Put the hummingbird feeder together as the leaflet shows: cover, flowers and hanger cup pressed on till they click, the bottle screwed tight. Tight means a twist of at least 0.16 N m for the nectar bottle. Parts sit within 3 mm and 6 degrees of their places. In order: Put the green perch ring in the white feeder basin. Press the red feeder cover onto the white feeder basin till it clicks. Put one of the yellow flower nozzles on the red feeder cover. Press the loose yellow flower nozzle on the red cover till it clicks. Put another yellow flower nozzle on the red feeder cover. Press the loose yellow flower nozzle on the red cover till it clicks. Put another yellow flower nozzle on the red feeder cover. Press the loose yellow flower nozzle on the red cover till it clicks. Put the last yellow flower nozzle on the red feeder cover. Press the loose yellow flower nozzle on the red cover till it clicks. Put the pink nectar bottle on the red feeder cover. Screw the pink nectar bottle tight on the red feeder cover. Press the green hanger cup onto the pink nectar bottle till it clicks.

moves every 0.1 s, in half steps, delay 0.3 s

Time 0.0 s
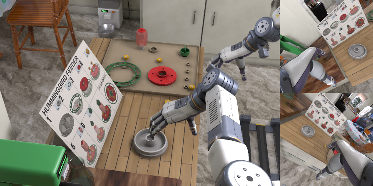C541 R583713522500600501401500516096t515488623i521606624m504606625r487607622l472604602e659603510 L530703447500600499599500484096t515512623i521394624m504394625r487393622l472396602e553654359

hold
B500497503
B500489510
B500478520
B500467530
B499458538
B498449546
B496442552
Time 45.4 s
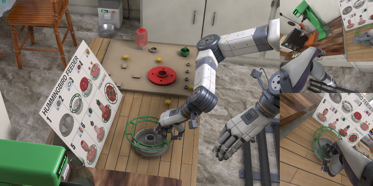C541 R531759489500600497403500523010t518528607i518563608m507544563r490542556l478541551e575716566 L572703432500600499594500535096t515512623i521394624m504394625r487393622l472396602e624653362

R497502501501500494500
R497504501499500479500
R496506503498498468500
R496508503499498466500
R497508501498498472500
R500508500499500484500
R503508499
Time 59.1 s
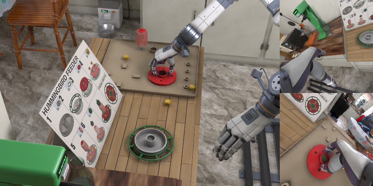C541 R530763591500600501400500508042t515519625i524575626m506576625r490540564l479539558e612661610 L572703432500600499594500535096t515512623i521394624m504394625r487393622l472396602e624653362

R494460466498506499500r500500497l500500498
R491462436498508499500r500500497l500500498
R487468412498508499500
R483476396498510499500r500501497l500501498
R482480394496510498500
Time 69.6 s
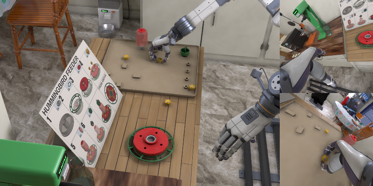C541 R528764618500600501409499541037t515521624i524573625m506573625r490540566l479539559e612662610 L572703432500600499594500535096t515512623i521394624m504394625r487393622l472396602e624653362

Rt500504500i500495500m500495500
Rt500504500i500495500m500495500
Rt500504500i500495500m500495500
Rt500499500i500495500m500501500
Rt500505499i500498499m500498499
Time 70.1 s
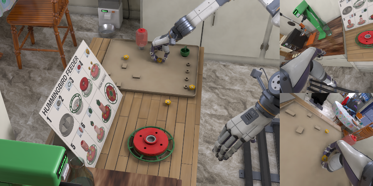C541 R528764618500600501409499541022t515528624i524565625m506564625r490540566l479539560e612662610 L572703432500600499594500535096t515512623i521394624m504394625r487393622l472396602e624653362

Rt501517495i499494498m500492497r500500497l500500498
Rt502523492i498492496m500489495l501500497
Rt502521493i498491497m499490496r500500497
R500498500i498490497m499489496r500500497l501501497
R501484498r500500497
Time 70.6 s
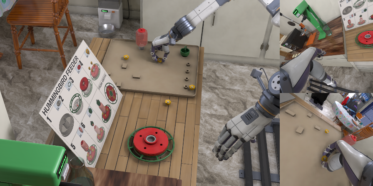C541 R528764618500600501409499541017t515529624i524561625m506562625r490540566l479539560e612662610 L572703432500600499594500535096t515512623i521394624m504394625r487393622l472396602e624653362

R499468493r500500497l500500498
R498462472r500500497l500500498
R497466450
R495472422r500501497l500501498
R492478405
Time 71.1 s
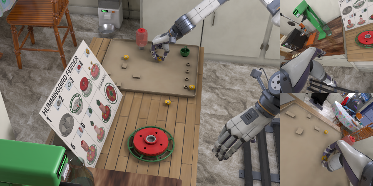C541 R528761617500600501409499541016t516530624i524561625m506561625r490540561l479540555e613660610 L572703433500600499594500535096t515512623i521394624m504394625r487393622l472396602e624653362

R493480395t502523492i498488496m500488495l500501498
R494482393500498500500t502526491i498487495m500487494r499501499
R494484393t502528489i498485494m499486493l500501499
R493486395r500501499l500501499
R492488392i497486495r500502499
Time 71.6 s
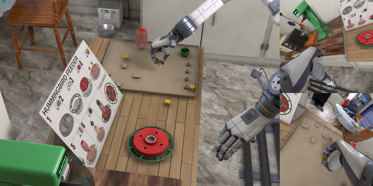C541 R526754600499600501409499541016t516530624i524561625m506561625r490541557l479541553e614659610 L572703432500600499594500535096t515512623i521394624m504394625r487393622l472396602e624653362

R494488393
R492488392500498500500
R493490390
R493492390
R495490391
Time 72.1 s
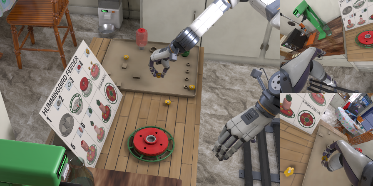C541 R525750569499600502409499541015t515531624i523561625m505561625r490543556l478542551e607670609 L572703432500600499594500535096t515512623i521394624m504394625r487393622l472396602e624653362

R494492393500498500500
R494492393
R494494393e436562429
R493496390e435554422
R491498394
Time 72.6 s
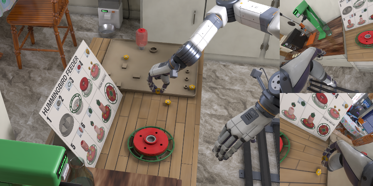C541 R523747540499600502408499539015t515531624i523561625m505561625r490543556l478542551e593690599 L572703432500600499594500535096t515512623i521394624m504394625r487393622l472396602e624653362

R491502398500498500500
R495510409
R495514422
R497524447
R498532468
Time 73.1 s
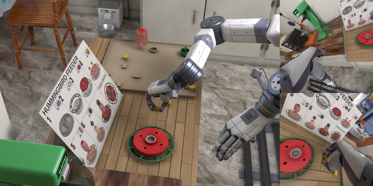C541 R521746512499600502408499539015t515531624i523561625m505561625r490543556l478542551e577704579 L572703432500600499594500535096t515512623i521394624m504394625r487393622l472396602e624653362

R500532487
R500526496
hold
R501506503
Rt501527489i498485494
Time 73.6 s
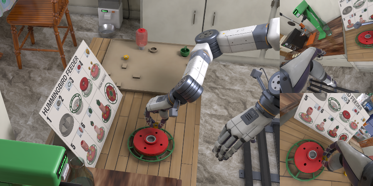C541 R520752500499600502408499538015t515531624i523561625m505561625r490543556l478542551e573711567 L572703432500600499594500535096t515512623i521394624m504394625r487393622l472396602e624653362

hold
R500500500
hold
hold
R501504498502500501500
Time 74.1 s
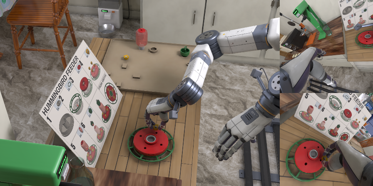C541 R520754500499600502408499538015t515531624i524560625m505561625r490543556l478542551e573712568 L572703432500600499594500535096t515512623i521394624m504394625r487393622l472396602e624653362

R502510496
R504512497501500503500
R504510497
R504510497
R501512498
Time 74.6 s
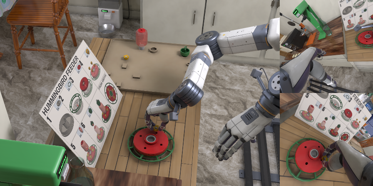C541 R520756499499600502408498538015t515531624i524560625m505561625r490543556l478542551e573712567 L572703432500600499594500535096t515512623i521394624m504394625r487393622l472396602e624653362

R500512500
R500512500e499498502
R500514500
R499514502
R499514502500500500500
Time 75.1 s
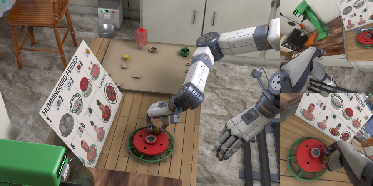C541 R521758499498600502408497538015t514531624i524560625m505561625r490543556l478542551e574713567 L572703432500600499594500535096t515512623i521394624m504394625r487393622l472396602e624653362

R498502499
R500500500
hold
hold
hold
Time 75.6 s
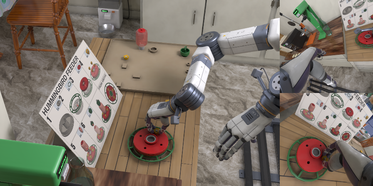C541 R521759499497600502408497538015t514531624i524560625m505561625r490543556l478542551e574713567 L572703432500600499594500535096t515512623i521394624m504394625r487393622l472396602e624653362

hold
Rt502521493i498489496m501489496
R500502500t500507498i499496499m500496499
Rt500499500i500501500m500501500
R500498500t500497500i500503500m499503500
R500488500t500496500i500505500m499505500
R500478500t500493500i500510500m500509500r500498504l500498504
R496476503504500506500t500495500i500508500m501507500r500499504l500499503
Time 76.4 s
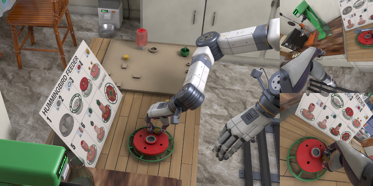C541 R521759499497600502408496538017t514529624i524561625m505561625r490543556l478542551e574713567 L572703432500600499594500535096t515512623i521394624m504394625r487393622l472396602e624653362

R488478506506500512500m502504500r500498507l501498505
R478486509506500514500i500501500r500500504l500500503
R472494513505500513500t501500500r500500503l500500503
R480508510r500500502l500500502
R491518505500500504500r500500502
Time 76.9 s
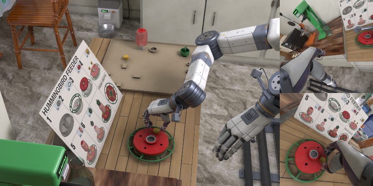C541 R519754500493600504408492538034t514523624i524571625m505571625r490541560l478540554e573712567 L572703432500600499594500535096t515512623i521394624m504394625r487393622l472396602e624653362

R497526501
R498526499r500499501l501500501
R500526500r500499501
hold
R498512504t500497502r500500501l500499501
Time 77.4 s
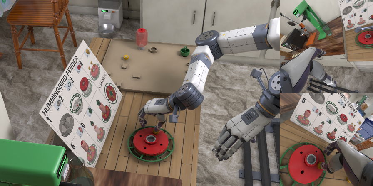C541 R515756502486599506409485538032t515524624i524571625m506571625r490541565l478540558e574712568 L572703432500600499594500535096t515512623i521394624m504394625r487393622l472396602e624653362

R498500504t501496502
R498492504
R500488500
R501488498
Rt500501499
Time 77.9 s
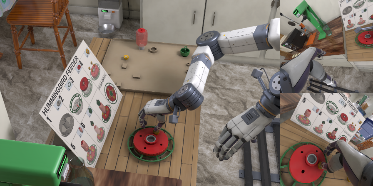C541 R515756502487599506409486538032t515524624i524571625m506571625r490540566l479539559e574712568 L572703432500600499594500535096t515512623i521394624m504394625r487393622l472396602e624653362

R500498500
hold
R499498502t500496500i500504500m500504500
R501484503501498498500
R505470509e496480513
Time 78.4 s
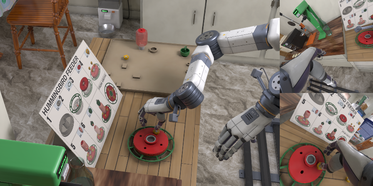C541 R515754502486599506409485538034t515522625i524571625m506571625r490540566l479539560e574712568 L572703432500600499594500535096t515512623i521394624m504394625r487393622l472396602e624653362

R513466528499496497500
R521474552498496495500
R530484576496494494500
R536494591497492492500
R539502594497492492500
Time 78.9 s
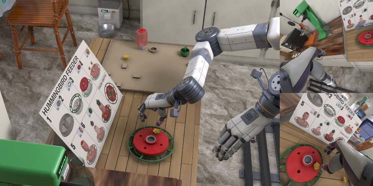C541 R516750504487599506408486536041t515519624i524575625m506575625r490540566l479539560e574709571 L572703432500600499594500535096t515512623i521394624m504394625r487393622l472396602e624653362

R539506594497494492500
R540510592497492492500
R537512589497492492500
R533520578499494493500
R527528564498496495500
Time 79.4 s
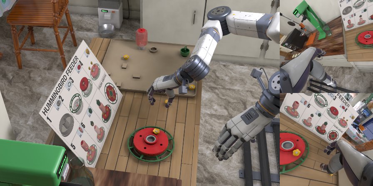C541 R526748527493600503405493531041t515519624i524575625m506575625r490540566l479539560e587697593 L572703433500600499594500535096t515512623i521394624m504394625r487393622l472396602e624653362

R518538542498496495500
R507542523
R503536508
R501526503
R500512500
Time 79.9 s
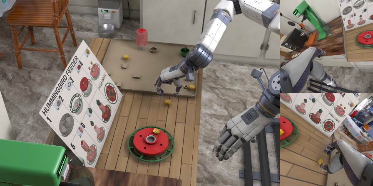C541 R534754545499600501403499526041t515519624i524575625m506575625r490540566l479539560e601681606 L572703433500600499594500535096t515512623i521394624m504394625r487393622l472396602e624653362

R500504500
hold
hold
R500514500
R499528502
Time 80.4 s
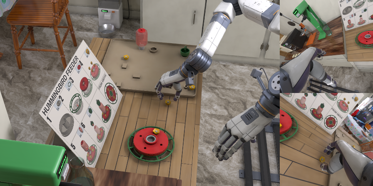C541 R534760546499600501403499525041t515519624i524575625m506575625r490540566l479539560e601682605 L572703432500600499594500535096t515512623i521394624m504394625r487393622l472396602e624653362

R501530503
R502522501500498500500
R503512499
R500506500
hold
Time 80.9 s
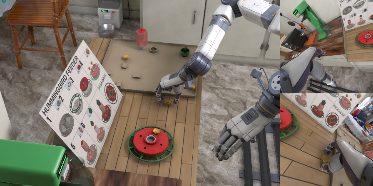C541 R534765546499600501403499525041t515519624i524575625m506575625r490540566l479539560e600684605 L572703432500600499594500535096t515512623i521394624m504394625r487393622l472396602e624653362

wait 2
Rt500506500i500495500m500495500
hold
Ri500495500m500495500
Rt500504500i500495500m500495500
Rt500504500i500495500m500495500
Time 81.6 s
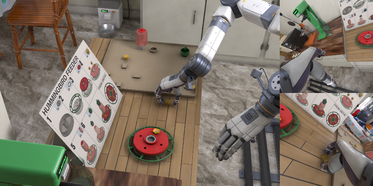C541 R534766546499600501403499525039t515520624i524574625m506574625r490540566l479539560e600685605 L572703432500600499594500535096t515512623i521394624m504394625r487393622l472396602e624653362

Rt500504500i500495500m500495500
Rt500504500i500495500m500495500
Rt500504500i500495500m500495500
Rt499500500i500495500m500499500
Rt500502500i500499500m500499500
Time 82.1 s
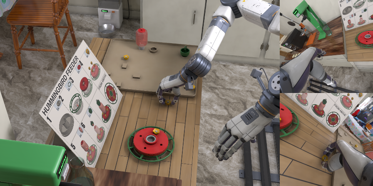C541 R534766546499600501403499525023t515528624i524565625m506565625r490540566l479539560e600685605 L572703432500600499594500535096t515512623i521394624m504394625r487393622l472396602e624653362

Rt501513496i499496498m500494497r500500498l500500499
Rt503524492i498491497m500489495r500500497l501500497
Rt502522493i498491497r500500497
Rt502521493i498489497m499489496r500500497l501501497
Ri498489496m499488495r500500497
